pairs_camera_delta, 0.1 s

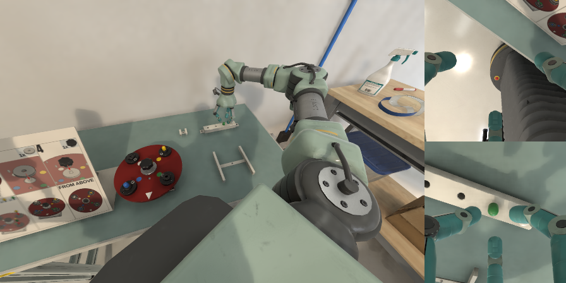R 68 -121 748, 0 68 73, 99 -9 9, 37, tips 0 -26 146, 23 13 146, -23 13 146. L -490 178 229, 0 68 73, 16 -72 67, 94, tips 0 55 147, 48 -27 147, -48 -27 146. Base. Camera 531, 0 -68 -73

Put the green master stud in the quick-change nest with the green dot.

R: position x=-2 y=+9 z=+10 grip=-8 thumb thumb_x=+0 thumb_y=+4 thumb_z=+0 index index_x=-4 index_y=-2 index_z=+0 middle middle_x=+4 middle_y=-2 middle_z=+0 | L: position x=+0 y=+0 z=+0 rotation rx=+0.1 ry=+0.1 rz=+0.0 grip=+1 thumb thumb_x=+0 thumb_y=+0 thumb_z=+0 index index_x=+0 index_y=+0 index_z=+0 middle middle_x=-1 middle_y=+0 middle_z=+0 | base forward=+0 left=+0 turn_left=+0.0
